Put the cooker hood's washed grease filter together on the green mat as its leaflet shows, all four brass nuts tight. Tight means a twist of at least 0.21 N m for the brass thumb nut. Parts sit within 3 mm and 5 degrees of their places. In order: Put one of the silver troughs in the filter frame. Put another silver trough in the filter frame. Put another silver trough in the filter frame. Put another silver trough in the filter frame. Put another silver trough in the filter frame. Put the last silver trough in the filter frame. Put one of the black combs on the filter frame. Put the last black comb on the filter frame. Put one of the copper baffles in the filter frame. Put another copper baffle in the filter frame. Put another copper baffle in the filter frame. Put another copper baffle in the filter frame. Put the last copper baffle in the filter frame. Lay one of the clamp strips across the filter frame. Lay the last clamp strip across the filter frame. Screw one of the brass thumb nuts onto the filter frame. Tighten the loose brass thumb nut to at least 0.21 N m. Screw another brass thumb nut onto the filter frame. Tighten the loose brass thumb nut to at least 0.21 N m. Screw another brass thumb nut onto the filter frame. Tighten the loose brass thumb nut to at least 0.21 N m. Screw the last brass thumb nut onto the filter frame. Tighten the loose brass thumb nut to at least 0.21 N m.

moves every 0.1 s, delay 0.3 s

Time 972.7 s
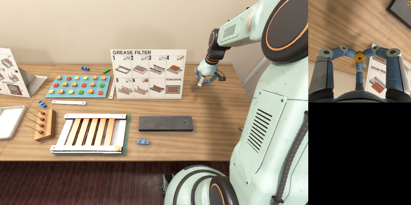C557 R561631372500600501400500495022t500481631i517509632m484509631e558521301 E500557

R443499478499469500500
R441508484499469501500
R441517490499469501500
R441522494499469501500
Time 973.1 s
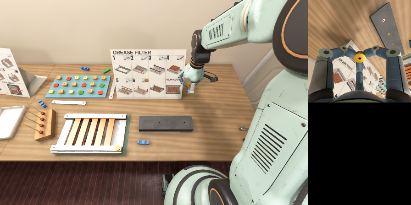C557 R540625358500600501413501451021t500481631i517509632m484509631e551513288 E500557

R442523494499470501500
R442522491500470501500i490495494
R442520488500469501500
R441519486500469501500
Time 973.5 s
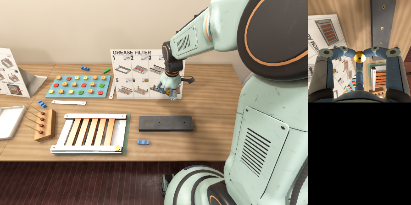C557 R515633353500600499444500417021t500481631i517509632m484509631e541515289 E500557

R442517485500470501500
R442516483500470501500
R442516482500470501500
R442516481500469501500
